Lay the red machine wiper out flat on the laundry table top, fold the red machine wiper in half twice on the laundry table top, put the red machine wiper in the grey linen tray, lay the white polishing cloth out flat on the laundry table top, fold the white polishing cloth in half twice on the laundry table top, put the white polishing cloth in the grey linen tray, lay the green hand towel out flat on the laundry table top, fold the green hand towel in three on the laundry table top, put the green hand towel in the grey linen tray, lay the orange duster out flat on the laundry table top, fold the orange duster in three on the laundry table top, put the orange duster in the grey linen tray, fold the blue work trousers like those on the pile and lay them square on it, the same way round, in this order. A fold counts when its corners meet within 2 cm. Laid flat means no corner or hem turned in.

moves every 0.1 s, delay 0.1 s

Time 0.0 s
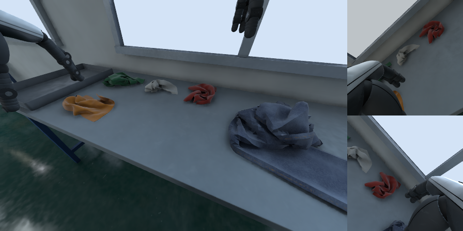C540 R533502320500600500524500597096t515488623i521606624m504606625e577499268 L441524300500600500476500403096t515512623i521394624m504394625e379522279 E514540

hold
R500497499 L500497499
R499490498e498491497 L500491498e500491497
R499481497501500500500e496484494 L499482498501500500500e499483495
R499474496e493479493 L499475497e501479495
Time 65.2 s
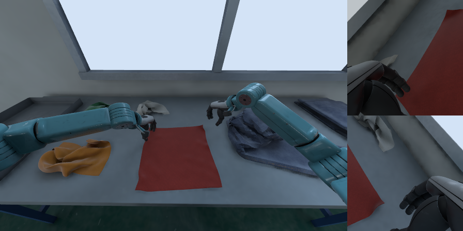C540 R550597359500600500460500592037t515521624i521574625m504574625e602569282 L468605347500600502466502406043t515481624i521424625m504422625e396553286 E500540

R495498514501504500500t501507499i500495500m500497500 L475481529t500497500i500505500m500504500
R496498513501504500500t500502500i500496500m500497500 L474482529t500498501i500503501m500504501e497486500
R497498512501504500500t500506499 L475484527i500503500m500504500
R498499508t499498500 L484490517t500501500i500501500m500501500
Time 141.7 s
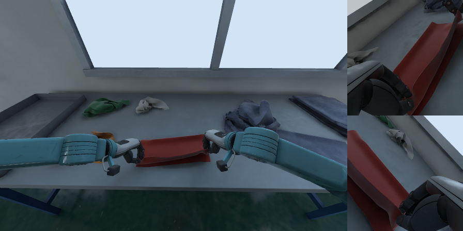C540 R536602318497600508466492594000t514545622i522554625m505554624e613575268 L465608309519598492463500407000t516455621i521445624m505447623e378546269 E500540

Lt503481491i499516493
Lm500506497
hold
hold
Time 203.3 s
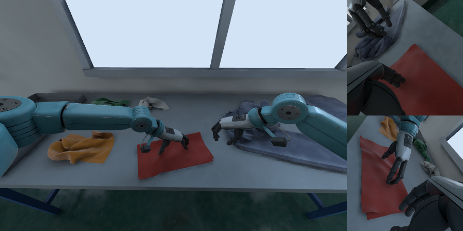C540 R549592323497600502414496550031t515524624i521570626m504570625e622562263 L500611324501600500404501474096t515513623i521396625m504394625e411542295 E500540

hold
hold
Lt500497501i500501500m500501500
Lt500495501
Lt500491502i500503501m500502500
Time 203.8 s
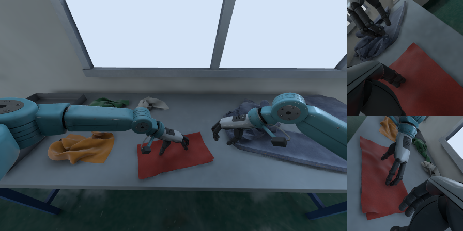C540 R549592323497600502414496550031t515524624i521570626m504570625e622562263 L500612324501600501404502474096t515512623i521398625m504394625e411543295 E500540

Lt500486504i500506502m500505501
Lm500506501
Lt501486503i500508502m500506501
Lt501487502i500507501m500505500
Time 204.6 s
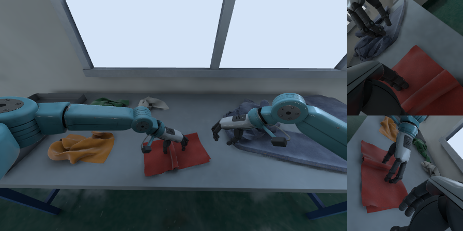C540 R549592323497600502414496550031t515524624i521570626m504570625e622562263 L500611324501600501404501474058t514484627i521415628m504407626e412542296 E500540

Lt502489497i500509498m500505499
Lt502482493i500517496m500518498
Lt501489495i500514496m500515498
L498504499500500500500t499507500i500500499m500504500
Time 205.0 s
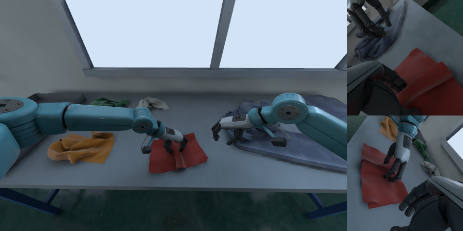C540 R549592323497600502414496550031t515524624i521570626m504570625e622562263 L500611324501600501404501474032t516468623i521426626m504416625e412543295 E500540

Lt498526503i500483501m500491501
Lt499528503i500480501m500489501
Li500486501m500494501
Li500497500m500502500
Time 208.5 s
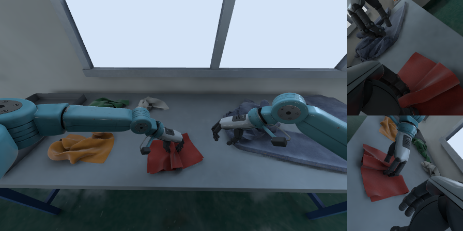C540 R549592323497600502414496550031t515524624i521570626m504570625e622562263 L500611324502600501404503474016t515470624i521439625m504439626e411543295 E500540

Lt500495500i500505500m500506499
Lt500499500i500505500m500506499
Li500506500m500501499
Lt500500499i500506499
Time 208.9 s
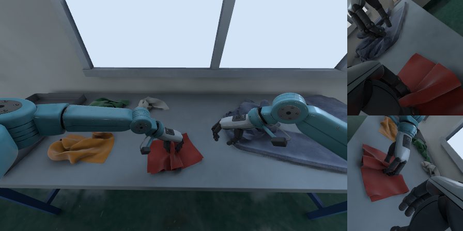C540 R549592323497600502414496550031t515524624i521570626m504570625e622562263 L500611324502600501404503474011t515470625i521444626m504443626e411543295 E500540

Li500507499
Li500507499
Li500507498
Lt501488498i499508497m500504499
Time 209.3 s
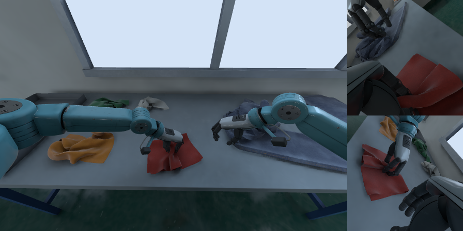C540 R549592323497600502414496550031t515524624i521570626m504570625e622562263 L500611324502600501404503474009t515471624i521452625m504442625e411543295 E500540

Lt502478493i499511494m500507497
Lt503470489i498515492m500510496
Lt503470489i498516492
Lt503471488m501507497
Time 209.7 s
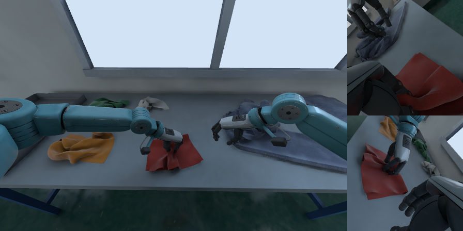C540 R549592323497600502414496550031t515524624i521570626m504570625e622562263 L500611324502600501404503474002t515467624i522452625m504448624e411543295 E500540

Lt503471488i497519491
hold
Lm500508497
Lt503471488i497520490
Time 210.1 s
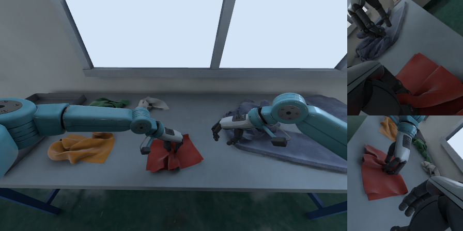C540 R549592323497600502414496550031t515524624i521570626m504570625e622562263 L500611324502600501404503474002t515466624i521452625m504448624e411543295 E500540

hold
Lt503470488
hold
L499498499
L499493499m501509496
L500487500
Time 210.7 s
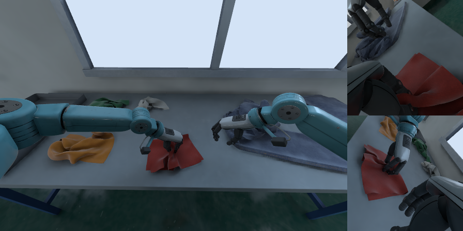C540 R549592323497600502414496550031t515524624i521570626m504570625e622562263 L500611324502600501404502474001t516466624i522452625m504448624e410543295 E500540

L500485500t503469487
L500485500e499489499
L500485500
L501485500
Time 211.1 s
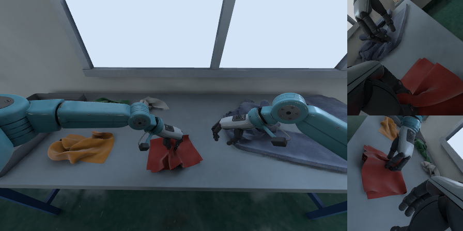C540 R549592323497600502414496550031t515524624i521570626m504570625e622562263 L500606324502600501404503474001t516466624i522452625m505449624e410540295 E500540

L500486500
L500484500500501500500
L500483501499502500500
L501481502499503500500
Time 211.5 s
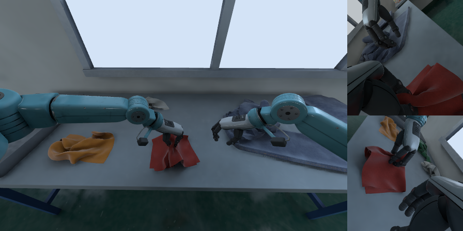C540 R549592323497600502414496550031t515524624i521570626m504570625e622562263 L500599324502600501403503474001t516466624i522451625m505449624e409537294 E500540

L500481503500504500500
L500481503500504500500
L499481503500503500500
L500481503500503500500e501491500
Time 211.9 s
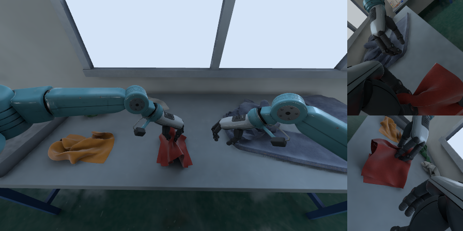C540 R549592323497600502414496550031t515524624i521570626m504570625e622562263 L500592325502600500402502479001t516466624i522451625m505449624e409535294 E500540

L500482503500504500500e502491500
L500482503500504500500
L501481503500504500500
L500486502
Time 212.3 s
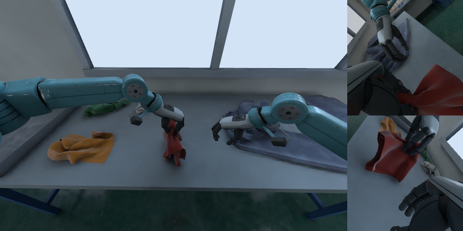C540 R549592323497600502414496550031t515524624i521570626m504570625e622562263 L500583326503600500401503484001t516466624i522451625m505449624e410531294 E500540

hold
hold
hold
hold
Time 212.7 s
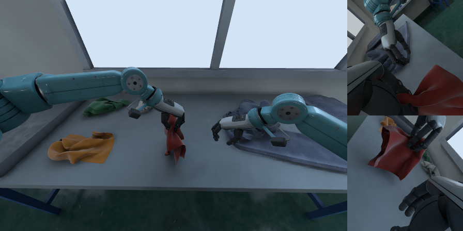C540 R549592323497600502414496550031t515524624i521570626m504570625e622562263 L500580326502600500401502486001t516466624i522451625m505449624e410530294 E500540

hold
hold
hold
hold
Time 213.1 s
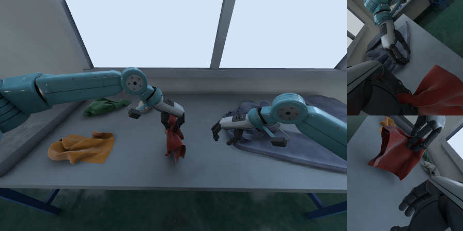C540 R549592323497600502414496550031t515524624i521570626m504570625e622562263 L500580326502600500401502486001t516466624i522451625m505449624e410530294 E500540

hold
hold
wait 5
R500500501499501500500 L500499501500499500500
R501499504497504504500t500499500m500501500 L499498504499495499500
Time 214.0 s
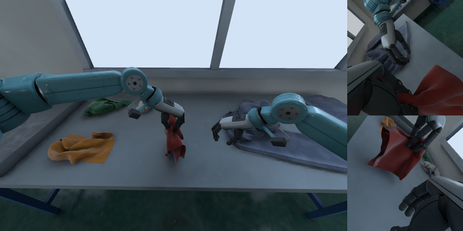C540 R549592323497600502414496550031t515524624i521570626m504570625e622562263 L500580326502600500401502486001t516466624i522451625m505449624e410530294 E500540

R501497507495507508500t500498500i500501500m500502500 L498496507499489499500
R502497508494509510500 L497495508498486499500
R502497507494510511500t500498500i500502500m500502500 L497494508498486498500
R502498507494510511500 L497494508499486498500
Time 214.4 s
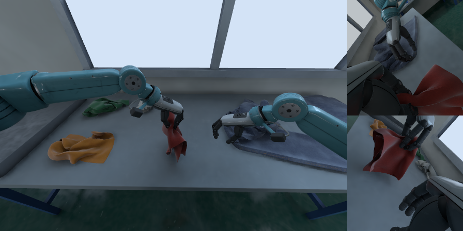C540 R549591325487599496419492558033t515523624i521571626m504571625e622563262 L499579329504600499404503473001t516466624i522451625m505449625e409529293 E500540

R501498507494510510500t500498500i500502500 L497495508499486499500e498489497
R501498508493510510500m500501500 L496494508498486499500e499488497
R501498508493509511500t500498500i500502500m500502500 L496494508498486498500e499489497
R501497508494509511500i500501500m500501500 L497494508498486498500
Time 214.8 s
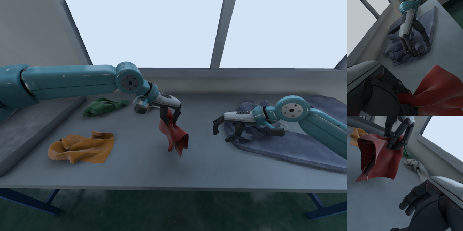C540 R549590327471595490430486570037t515521624i521573626m504573625e623564261 L498576332506600497411504454001t516466624i522451625m505449625e408524292 E500540

R501498507494510511500t500498500i500501500m500501500 L497494507498486498500
R501498507494510510500m500501500 L497494507499486499500
R501498507494510510500t500498500i500502500m500502500 L497495508499486499500
R501497507494509511500 L497496508498486499500
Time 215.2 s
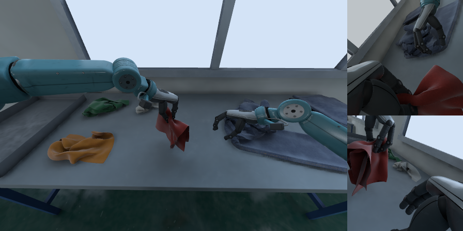C540 R549588331453587487445483582040t515519624i521574626m504574625e623566259 L496573336510599497424505435001t515466624i522451625m505449625e408520291 E500540

R501498507494509511500 L497495508498486498500
R501498507493510510500m500501500 L497494507499486498500
R501498507493510510500t500498500i500501500m500501500 L497495507499486499500
R501498507494509511500m500501500 L497495508498486499500
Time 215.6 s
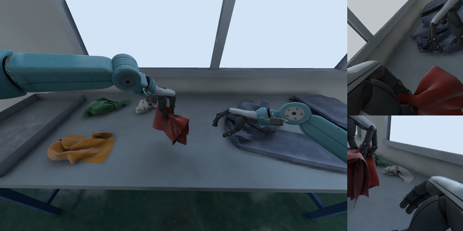C540 R549587333440579486457484589043t515518624i521576626m504576625e623567258 L495571338513599496438505422001t515466624i522451625m505449625e408518290 E500540

R501499507494509511500i500502500m500502500 L497494508498486499500e505491499
R501498507494510510500 L497495508498487499500e505491499
R501497506494510510500t501498501i500502500 L497495508499487498500e505492499
R500498506494510511500m500501500 L496496508499486498500
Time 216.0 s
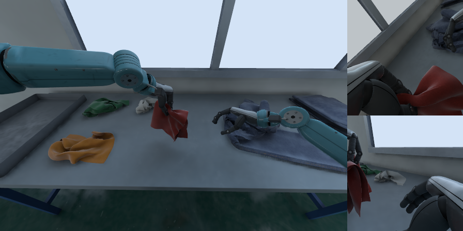C540 R548587338426566489475487596047t515516624i521578626m504578625e623569256 L494570343515599496457503410001t515466624i522452625m505449625e411515290 E500540

R500499507493510511500t500498500i500502500m500501500 L497495508498486499500
R500498507494509510500i500501500m500501500 L497494508498486499500
R500498506494509510500t500499500i500501500m500502500 L497494507498486499500
R500499506494510511500t500499500i500501500 L497494507499486498500
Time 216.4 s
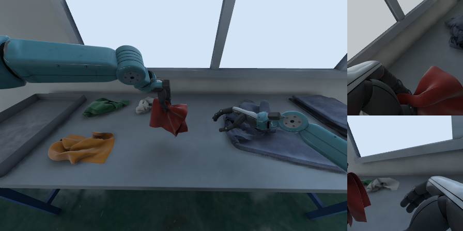C540 R548585340416555494488493599050t515514625i521579626m504579625e623570254 L493568345518598497474502404001t514466624i522452625m505449625e412513290 E500540

R500500505494509510500 L497494507499487499500
R500499503496506506500 L498496504499492499500
hold
L500500500500499500500
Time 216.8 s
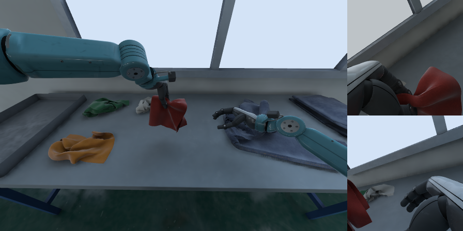C540 R548584342410543500501500600052t515513625i521580626m504581625e624570253 L492565348521598498491500400001t514466624i522452625m505448625e414511290 E500540

hold
hold
hold
hold
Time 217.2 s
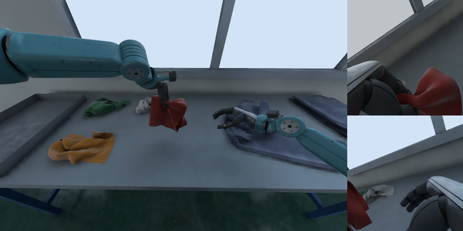C540 R548584342410543500501500600052t515513625i521580626m504581625e624570253 L492565348520598499491500400001t514466624i522452625m505448625e415511290 E500540

hold
hold
hold
hold
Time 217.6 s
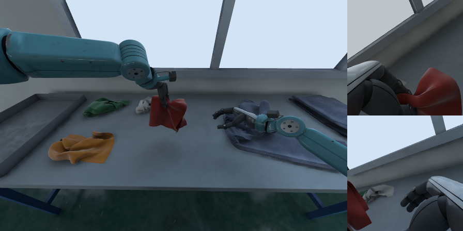C540 R548584342410543500501500600052t515513625i521580626m504581625e624570253 L492565348520598499491500400001t514466624i522452625m505448625e415511290 E500540

hold
hold
hold
hold
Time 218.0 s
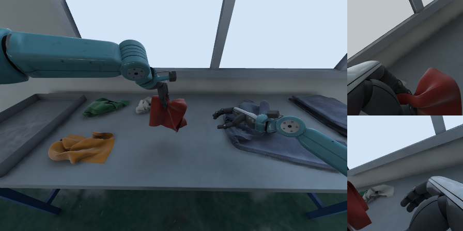C540 R548584342410543500501500600052t515513625i521580626m504581625e624570253 L492565348520598499491500400001t514466624i522452625m505448625e415511290 E500540

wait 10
R489492502507499502500t500495500i500505500m500505500
R478484504514499504500t500498500i500503500m500502500
R473480504517499504500t500493500i500507500m500507500e492510508
R473478504517499504500t500497500i500502500m500502500
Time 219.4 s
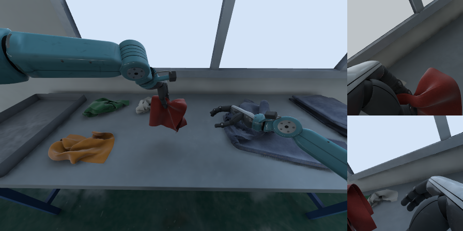C540 R543581343408540504500491600058t515511625i521583626m504583625e622573254 L492565348520598499491500400001t514466624i522452625m505448625e415511290 E500540

R473478504516499504500t500493500i500506500m500507500
R474478504516499505500t500497500i500502500m500503500
R474479504517499505500t500492500i500507500m500507500
R474481504516499504500t500489500i500511500m500511500
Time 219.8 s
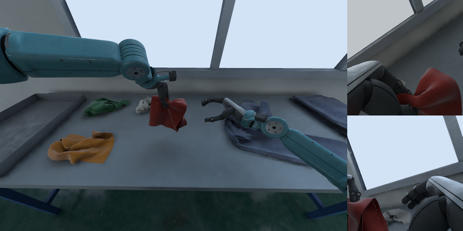C540 R531570345406532512500464593070t515505625i521589626m504590626e615580259 L492565348520598499491500400001t514466624i522452625m505448625e415511290 E500540

R475489502510499502500t500489500i500511500m500511500
R477497501
R479502500
R480504500
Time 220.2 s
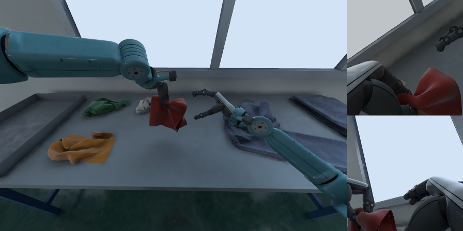C540 R521566346405528514500453588093t515493624i521601626m504601626e610582264 L492565348520598499491500400001t514466624i522452625m505448625e415511290 E500540

R480503500
R480503500
R480504500
R482504501
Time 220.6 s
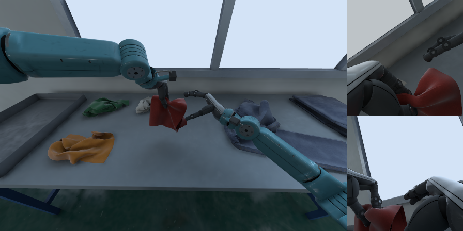C540 R512567346405528514500453588094t515493624i521601626m504601626e603588267 L492565348520598499491500400001t514466624i522452625m505448625e415511290 E500540

R489502501
R496501500
hold
hold
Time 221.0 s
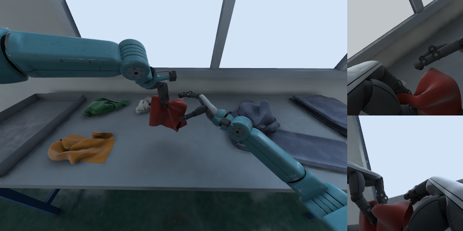C540 R508568346405528514500453588094t515493624i521601626m504601626e599590267 L492565348520598498491500400001t514466624i522452625m505448625e415511290 E500540

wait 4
Rt501502500m500498500
Rt501504500i500497500m500496500
Rt500504500m500496500
Rt500503500i500497500m500496500
Ri500497500
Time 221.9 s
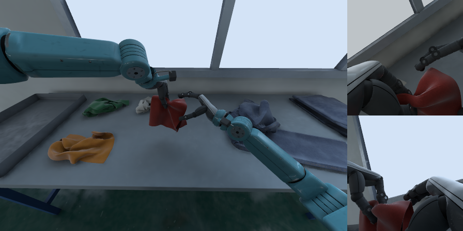C540 R508568346405528514500453588087t515496625i521598626m504598626e599590267 L492565348520598499491500400001t514466624i522452625m505448625e415511290 E500540

Rt500504501i500499500m500499500
Rt500501500m500499500
Rt500502500
Rt500507501i500496501m500497500
Rt500513501i500492501m500495500
Rt500500499i500498499m500498500
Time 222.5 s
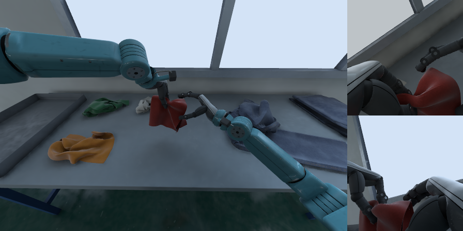C540 R508568346405528514500453588076t515503625i521594627m504594626e599590267 L492565348520598499491500400001t514466624i522452625m505448625e415511290 E500540

Rt500497499m500497500
Rt500497499i500500499m500495500
Rt500502500i500496500
Rt500505500i500493500m500493500
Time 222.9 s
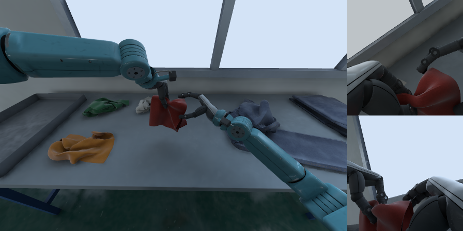C540 R508568346405528514500453588072t515504625i521592625m504590626e599590267 L492565348520598499491500400001t514466624i522452625m505448625e415511290 E500540

Rt500510500i500489500m500490500
Rt500510500i500489500m500493500
Rt500509500i500488500m500491500
Rt500509500i500489500m500493500
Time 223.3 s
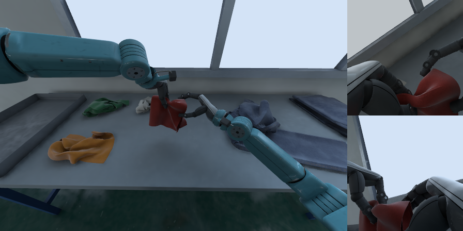C540 R508568346405528514500453588052t515513625i521580626m504580626e599590267 L492565348520598499491500400001t514466624i522452625m505448625e415511290 E500540

Rt500509500i500489500m500489500
Rt500510500m500493500
Rt500511500i500494500m500490500
Rt500505500i500494500m500494500
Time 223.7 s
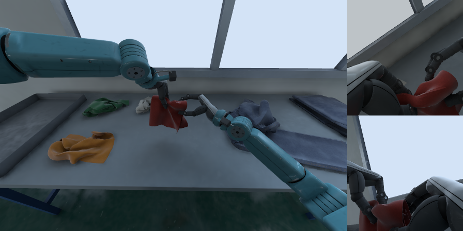C540 R508568346405528514500453588030t515523625i521567626m504569626e599590267 L492565348520598498491500400001t514466624i522452625m505448625e415511290 E500540

Rt500505500i500494500m500494500
Rt500506499i500493499m500494499
Ri500493499m500494499
Rt500506500i500494500m500494500
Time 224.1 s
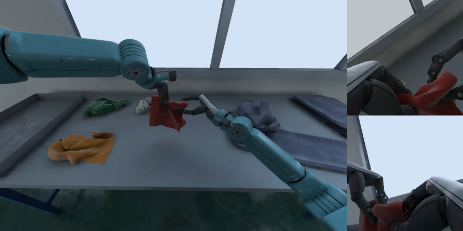C540 R508568346405528514500453588012t516533625i521559625m504560625e599590267 L492565348520598498491500400001t514466624i522452625m505448625e415511290 E500540

Ri500496500m500495500
Rt499505500i500495500m500495500
Rt500507500i500494500m500494500
Rt500508499i500493499m500494499
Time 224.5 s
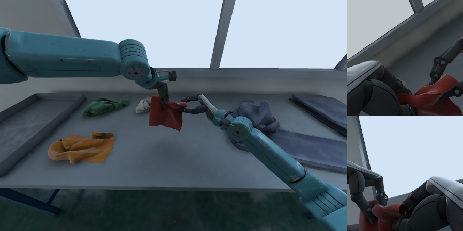C540 R508568346405528514500453588005t515535625i521556626m504555626e599590267 L492565348520598499491500400001t514466624i522452625m505448625e415511290 E500540

Rt500503499i500492498m500493499
Rt500513496i499492497m501495497
Rt501524491i498485494m501492495
Rt503535486i497480491m501489494
